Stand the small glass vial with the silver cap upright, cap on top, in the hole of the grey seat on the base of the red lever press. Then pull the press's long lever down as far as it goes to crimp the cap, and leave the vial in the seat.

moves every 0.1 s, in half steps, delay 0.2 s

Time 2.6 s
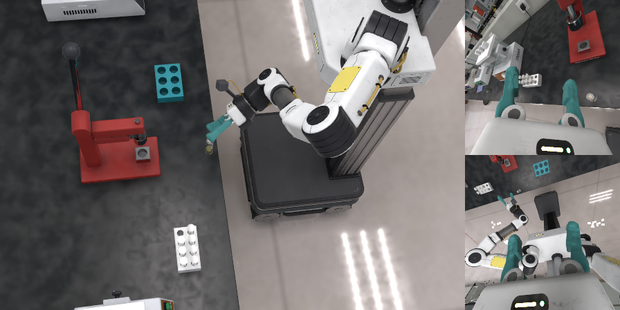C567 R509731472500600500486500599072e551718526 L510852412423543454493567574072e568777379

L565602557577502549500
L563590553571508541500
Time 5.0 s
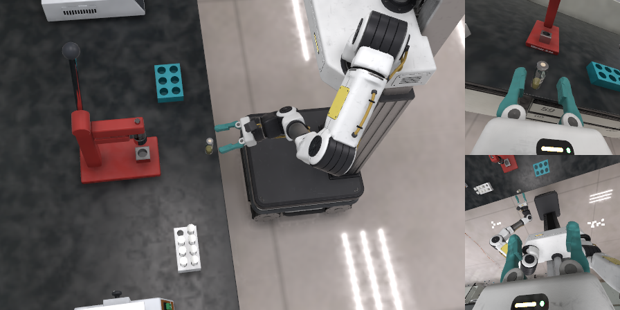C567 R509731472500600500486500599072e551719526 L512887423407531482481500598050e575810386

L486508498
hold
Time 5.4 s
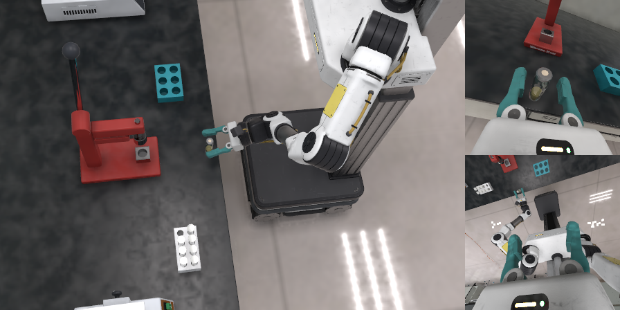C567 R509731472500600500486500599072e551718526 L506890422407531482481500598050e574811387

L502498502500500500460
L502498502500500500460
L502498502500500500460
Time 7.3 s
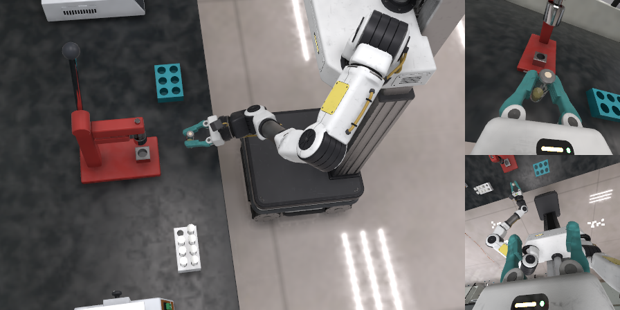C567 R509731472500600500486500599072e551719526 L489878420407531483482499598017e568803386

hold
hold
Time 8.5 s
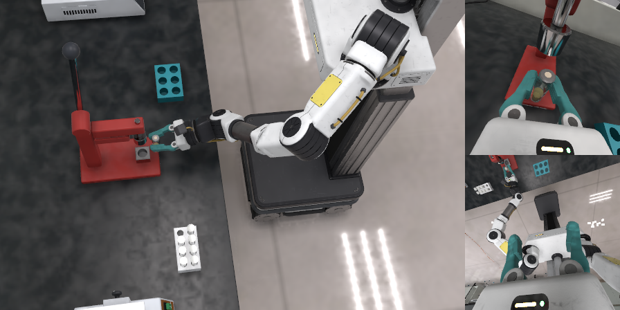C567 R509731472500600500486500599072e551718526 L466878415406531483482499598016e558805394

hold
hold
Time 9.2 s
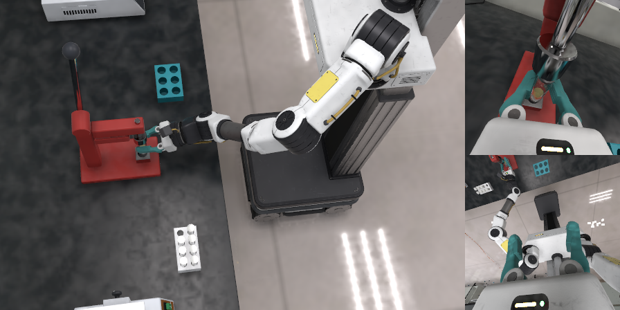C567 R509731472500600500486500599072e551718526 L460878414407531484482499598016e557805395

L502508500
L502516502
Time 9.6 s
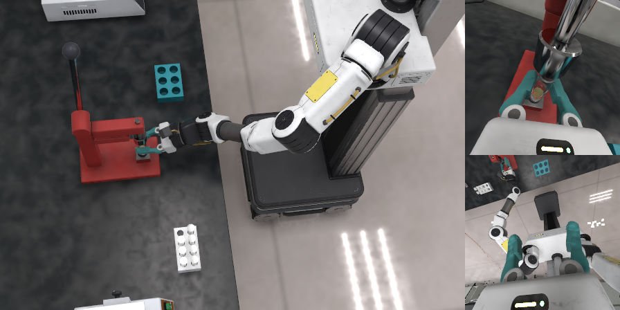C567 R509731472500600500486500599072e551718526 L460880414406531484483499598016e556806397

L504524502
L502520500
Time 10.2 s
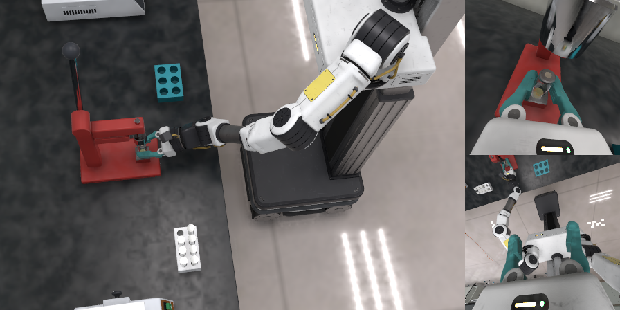C567 R509731472500600500486500599072e551718526 L460885414406531483482499598016e556810400

hold
L502502502500500500530
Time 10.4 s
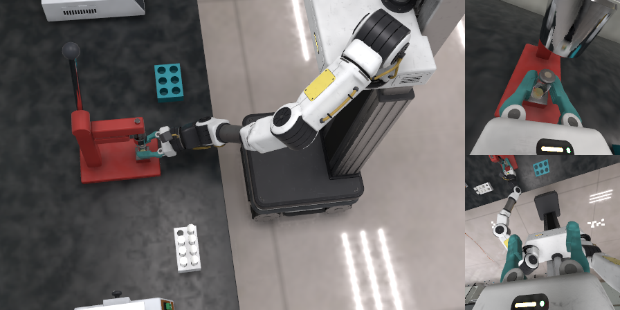C567 R509731473500600500486500599072e551718526 L460885414406531483482499598016e556810400

hold
R502498502
hold
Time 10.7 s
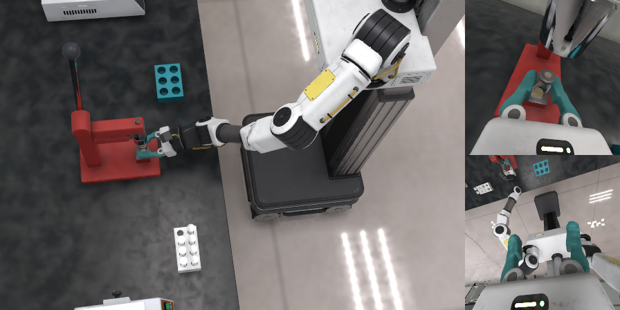C567 R509731472500600500486500599072e551719526 L460885414406531483482499598016e556811400

hold
hold
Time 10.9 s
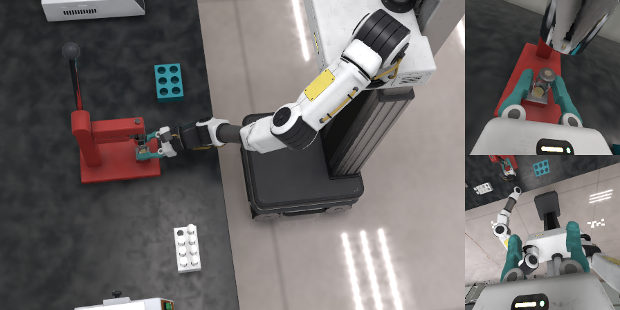C567 R508731472500600500486500599072e551719526 L460886414406531483482499598046e556811400

L506496502
L524494504
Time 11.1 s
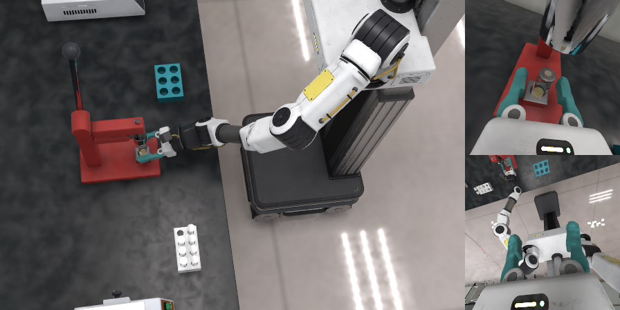C567 R509731472500600500486500599072e551718526 L460886414406531483482499598046e556811400

L546490509
L570482513e525478460
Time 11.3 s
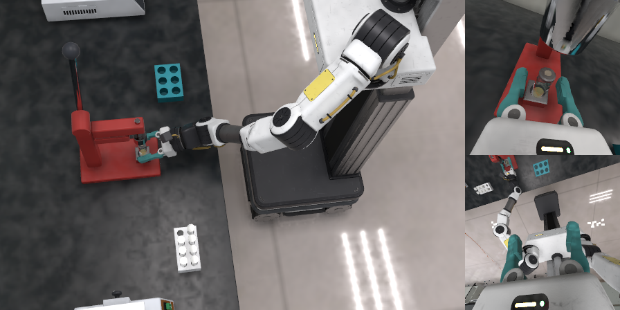C567 R509731472500600500486500599072e551718526 L461886414406531483482499598046e557810399

L586472517498500502503
L586446519498502504500
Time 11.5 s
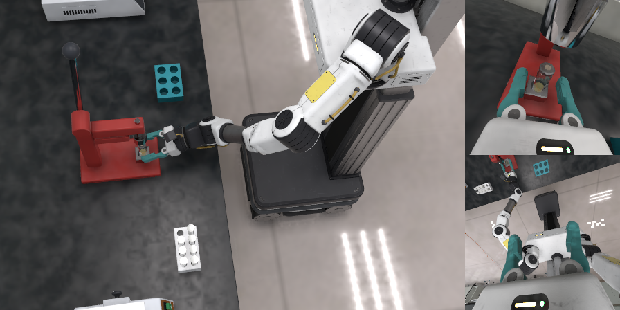C567 R509731472500600500486500599072e551718526 L466885415406531483482499598046e559808395

L572416519498502508508
L542388517498502510500
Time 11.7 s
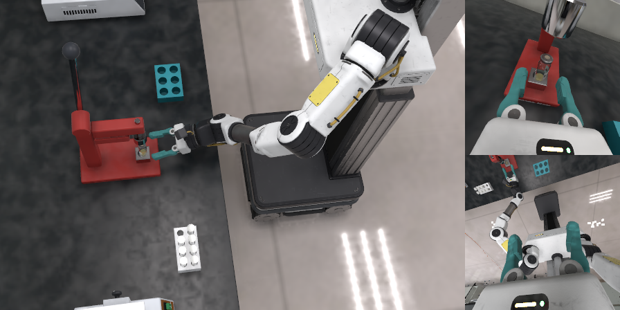C567 R509731472500600500486500599072e551718527 L474882417406531483482500598046e563805390

L518370516498502514513
L502360516498502514500
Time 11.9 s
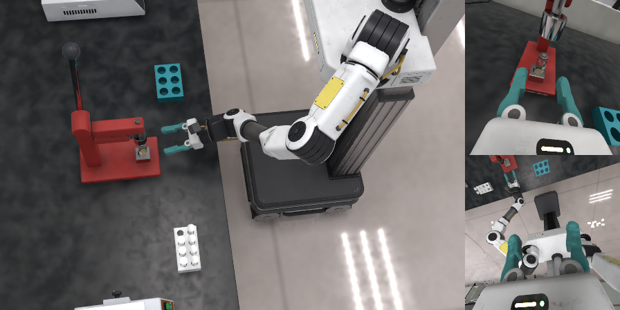C567 R509731472500600500486500599072e551718527 L481873418405529484483500599050e566799385

L500358514498502516505
L498358514498504516500
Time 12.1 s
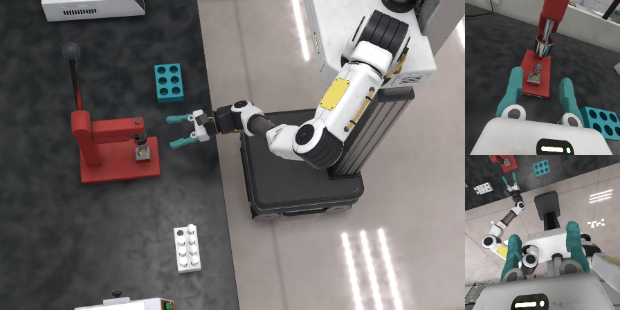C567 R509731472500600500486500599072e551718526 L482860420404525485484500599059e568792382

L496358514498504516503
L490360512498502516500
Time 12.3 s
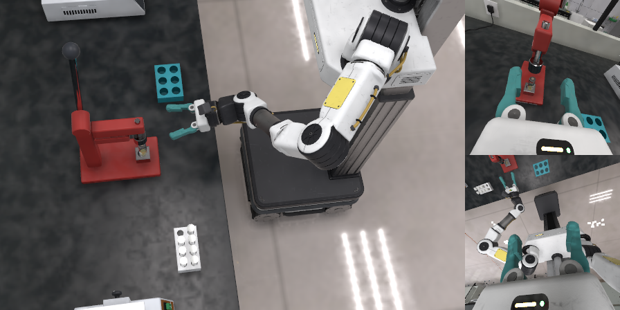C567 R509731472500600500486500599072e551718526 L482847421403520485485500599064e569785379

L482362510498502514503
L470362508498502514500e504424500
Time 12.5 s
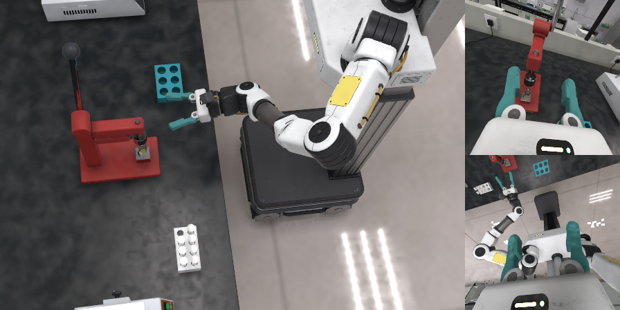C567 R509731472500600500486500599072e551718527 L481834422402516486486500599067e571778378

L462364508498502514500
L450370503498502514500
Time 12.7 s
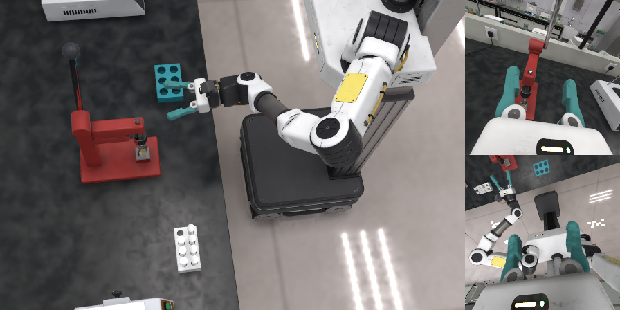C567 R509731472500600500486500599072e551718527 L479821423402512487486500599070e572771377

L440376501498502512500
L430380497498500510500
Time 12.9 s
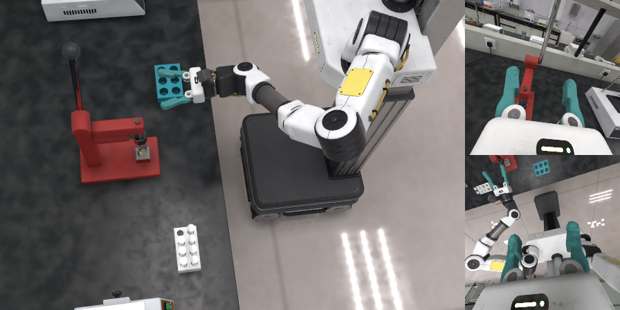C567 R509731472500600500486500599072e551718527 L475808423401507487487500599070e572765378

L424386497498500510500
L416392497500500508500
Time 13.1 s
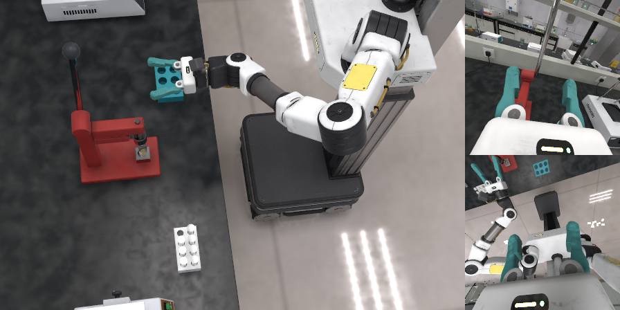C567 R509731472500600500486500599072e551718527 L468797423401504488488500599070e571760380

L414402497500500508500
L412416495
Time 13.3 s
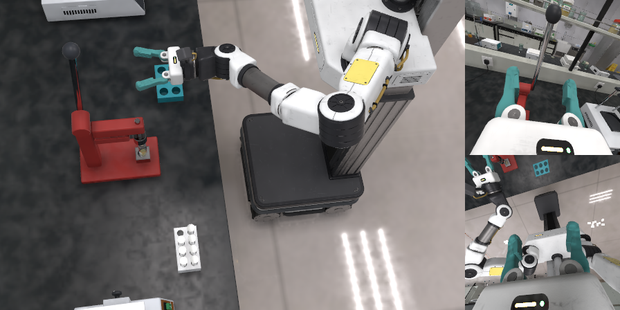C567 R509731472500600500486500599072e551718527 L460786422401501488488500599070e568756382

L414436493498500506500
L418458491
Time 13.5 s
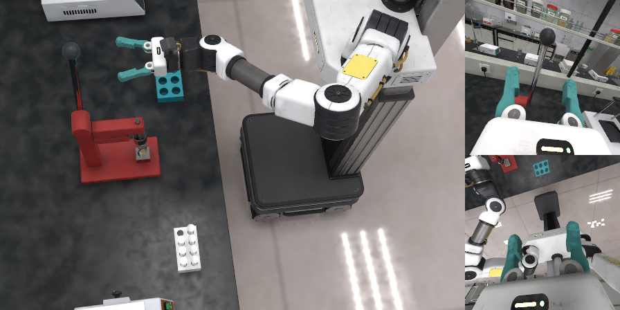C567 R509731472500600500486500599072e551718527 L452777422401499487487500599070e564754386

L422476489
L436488491
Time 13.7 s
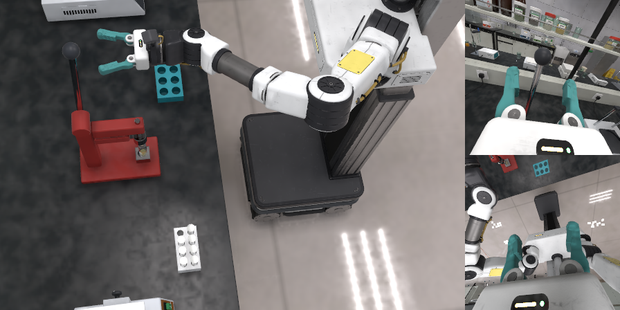C567 R509731472500600500486500599072e551718527 L443771421401497487487500599070e559754389

L456496493
L478498498
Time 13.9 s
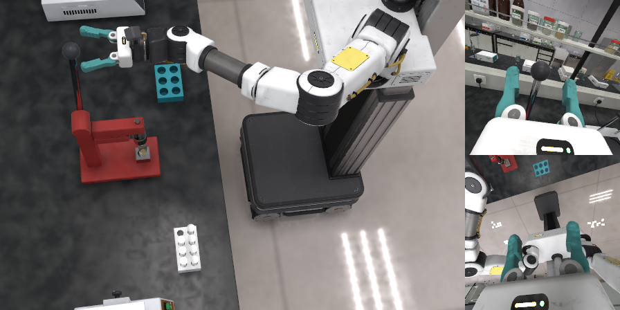C567 R509731472500600500486500599072e551718527 L435769420401497487487500599070e555756392

hold
hold
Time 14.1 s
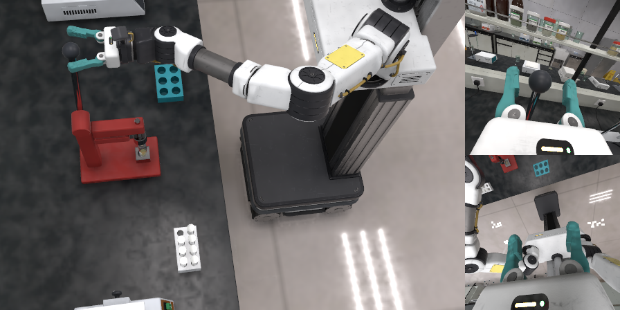C567 R508731472500600500486500599072e551718527 L431769419401497488488500599070e553757393

hold
hold
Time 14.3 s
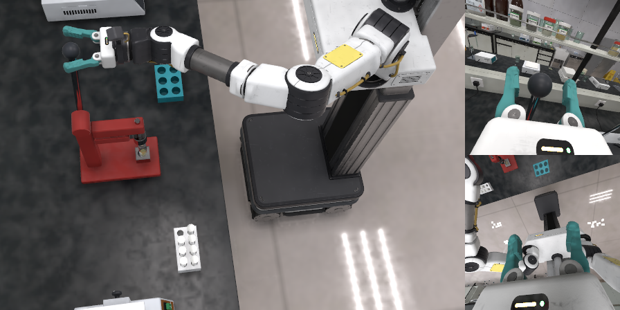C567 R509731472500600500486500599072e551718527 L430769419401497488488500599070e553757394

L500502500500500500482
L500504500500500500460
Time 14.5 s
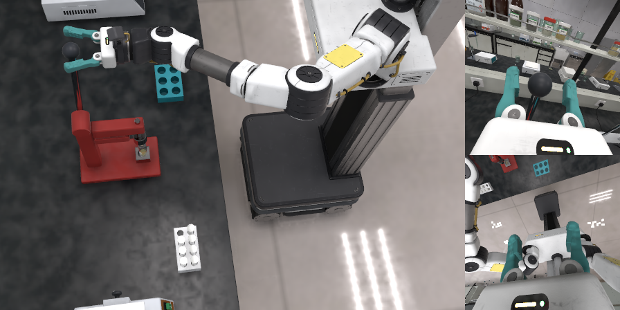C567 R509731472500600500486500599072e551718527 L431769419401497487487500599070e553757394

L500502502500500500460
L502498502500500500460
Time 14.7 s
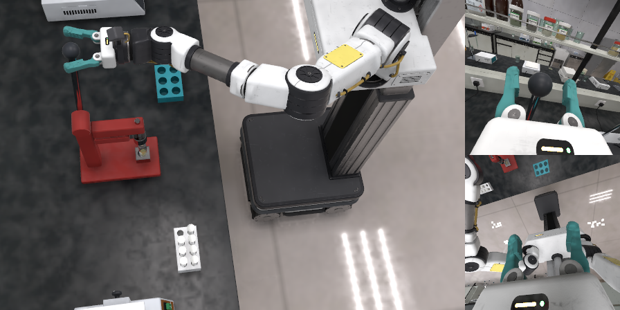C567 R509731472500600500486500599072e551718527 L430769419401497487487500599070e553757394

hold
L504498502500500500460
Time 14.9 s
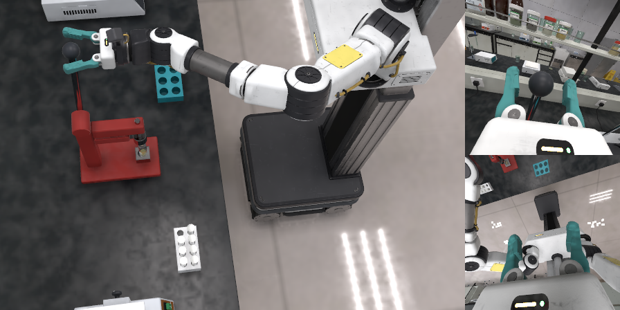C567 R509731472500600500486500599072e551718527 L430770419401497488488500599066e553757394

L504498504500500500468
hold
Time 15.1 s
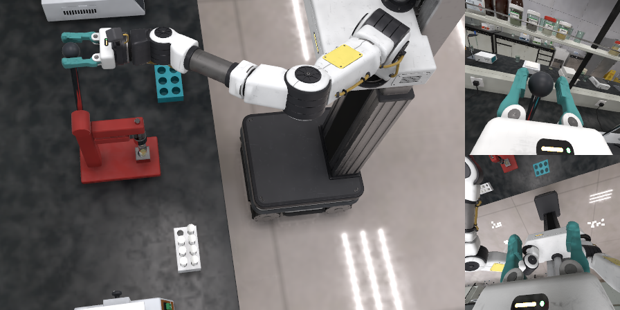C567 R509731472500600500486500599072e551718527 L430770418401497487487500599032e553757394

hold
L506498508500500498500
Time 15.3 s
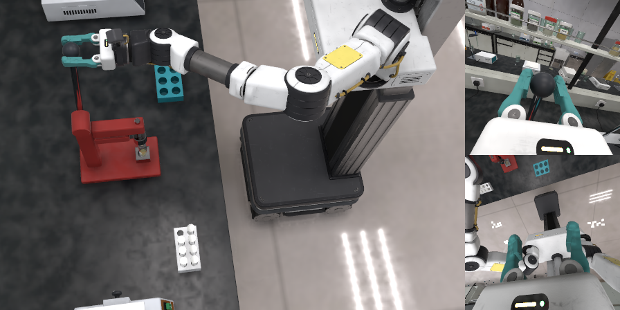C567 R509731472500600500486500599072e551718527 L430770418401497487487500599031e553757394

L518500510500500494500
L536504512502500488500e520466496
L562512517504500478500
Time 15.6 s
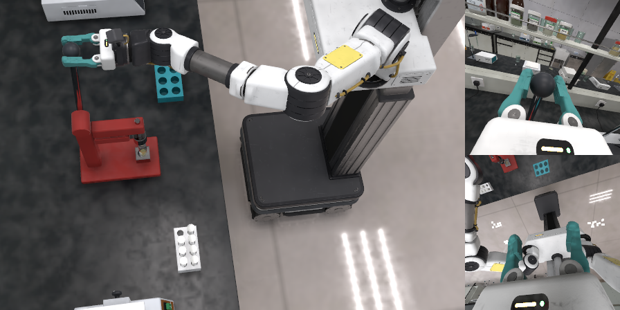C567 R509731472500600500486500599072e551718527 L431770418401497487487500599031e553756393

L582520519504502470500
L596530521504502464500
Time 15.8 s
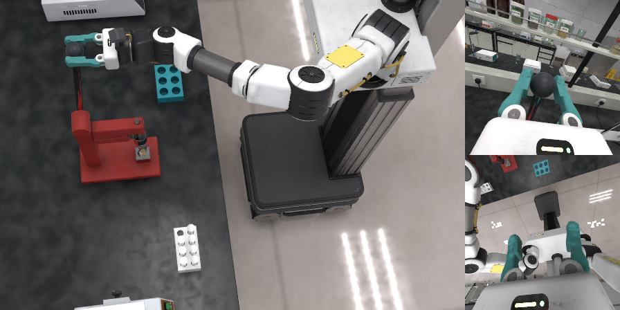C567 R509731472500600500486500599072e551718527 L434770419401502487487500599031e557751392

L602540523507502460500
L606552523507502458500
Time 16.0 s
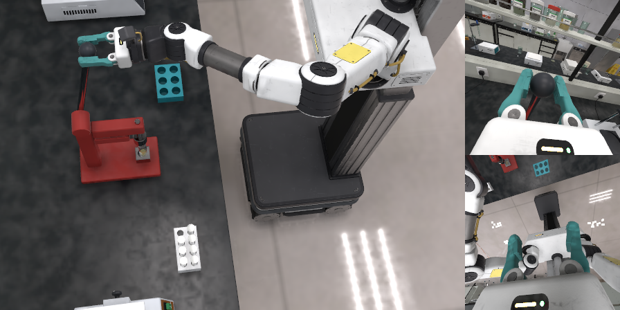C567 R509731472500600500486500599072e551718527 L443773420402512487487499599031e563744391

L606562523507502456500
L604572523507500454500
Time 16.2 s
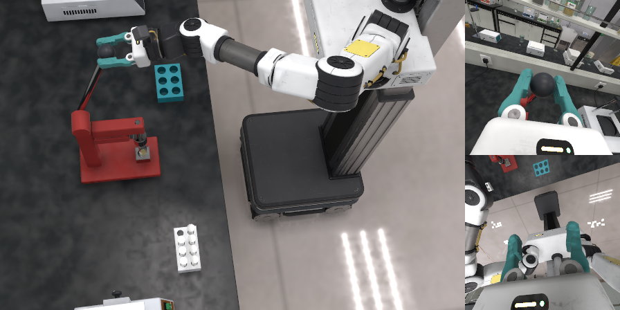C567 R509731472500600500486500599072e551718527 L452777421404525488487499599031e569738392

L598580523507500454500
L592590521507500454500
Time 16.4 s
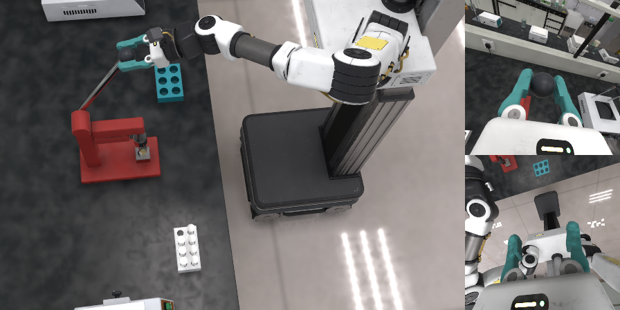C567 R509731472500600500486500599072e551718527 L462783423408538489487499599031e574732393

L586596521507500454500
L576600519507500454500
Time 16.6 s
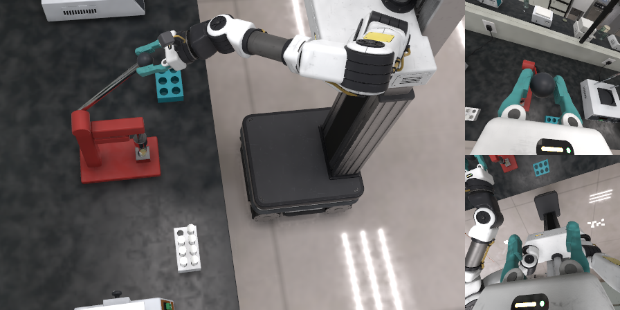C567 R509731472500600500486500599072e551718527 L472791424415551489487498599031e577729395

L566598517507500456500
L556596517505502460500
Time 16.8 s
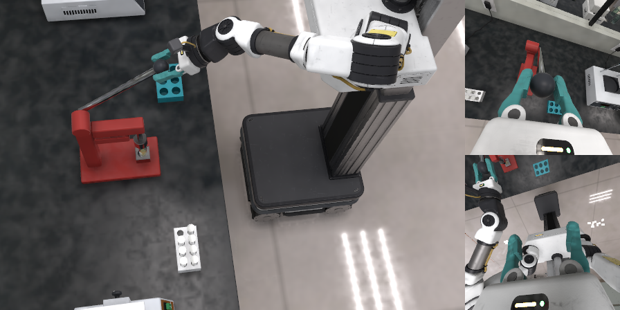C567 R509731472500600500486500599072e551718527 L479800425423563490486498599031e578727397

L544588515504502464500
L536580512504500466500
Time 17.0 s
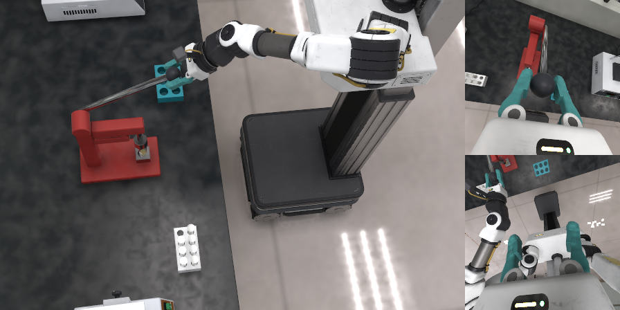C567 R509731472500600500486500599072e551718527 L485809426432573492486498599031e576728397

L528572512504500470500
L522562512504500476500
